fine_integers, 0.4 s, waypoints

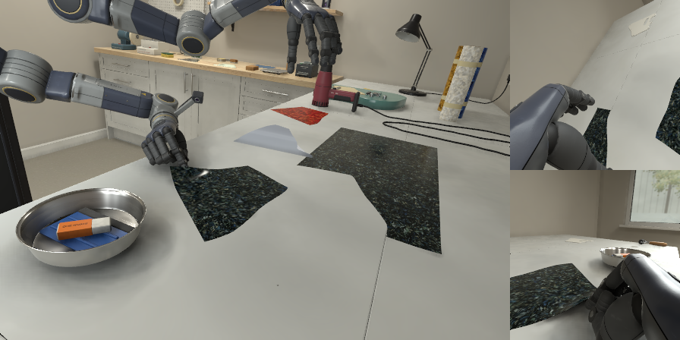R 521 98 11, 74 -24 -63, 17 -84 52, 0, tips 21 44 80, 17 48 125, 6 44 75, -10 40 66, -22 39 60. L 690 259 231, 18 -18 -97, -69 68 -26, 96, tips 15 12 123, 21 -106 124, 4 -106 125, -13 -107 122, -28 -104 102. Camera 897 -363 282, -39 83 -41, 88 46 9
52066,9772,1141,24557,5198,10286,0,2083,4421,8042,1705,4844,12474,594,4390,7467,-1014,4021,6616,-2234,3869,5958,68988,25912,23143,-11614,27860,-3685,9600,1509,1201,12308,2107,-10566,12423,400,-10620,12530,-1252,-10689,12155,-2812,-10438,10222

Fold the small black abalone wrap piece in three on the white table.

51828,7787,1207,24733,5433,10329,0,2089,4392,7987,1635,4975,12518,594,4390,7459,-1010,4009,6660,-2197,3870,6030,68990,25894,23129,-11615,27866,-3686,9600,1509,1201,12308,2107,-10567,12423,400,-10620,12530,-1252,-10689,12155,-2812,-10438,10222
